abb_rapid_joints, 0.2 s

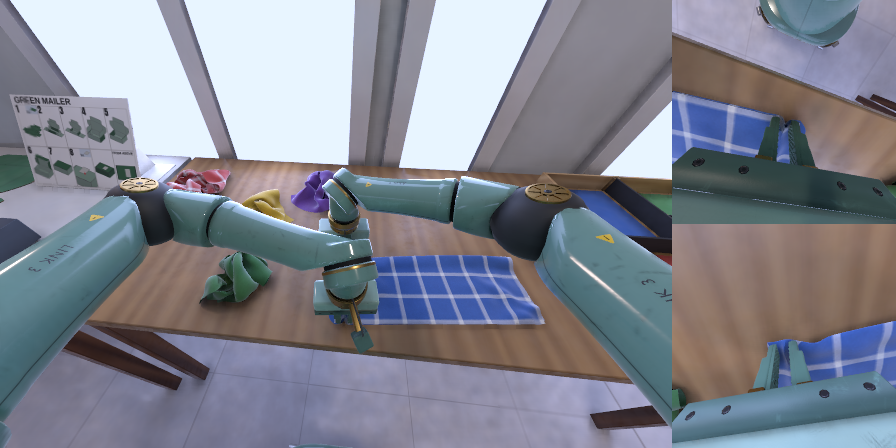R joints 97 1 -104 66 -114 90 32, 542 19 14, -4 0 -100, 11 -99 0, 15. L joints 93 14 -103 112 -136 96 77, 391 6 15, 5 0 -100, -11 99 0, 14. Torso joints 238. Base. Head 5 45. Camera 190 6 494, 70 6 -71, 9 -100 0
T_ROB_R: MoveAbsJ [96.9,1.2,-104.4,65.7,-113.6,90.0,31.7], vmax, fine, tool0;
T_ROB_R: g_MoveTo 14.9;
T_ROB_L: MoveAbsJ [93.4,14.0,-102.6,111.7,-135.7,96.3,77.4], vmax, fine, tool0;
T_ROB_L: g_MoveTo 14.3;
Set_torso [237.7];
Set_base [0.0,0.0,0.0];
Set_head [4.9,45.1];

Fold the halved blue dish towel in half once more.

T_ROB_R: MoveAbsJ [96.5,1.1,-104.5,65.3,-113.7,89.7,31.5], vmax, fine, tool0;
T_ROB_R: g_MoveTo 12.0;
T_ROB_L: MoveAbsJ [93.0,13.8,-102.8,110.8,-135.3,96.2,76.8], vmax, fine, tool0;
T_ROB_L: g_MoveTo 11.4;
Set_base [0.0,0.2,0.0];
Set_head [5.0,45.2];
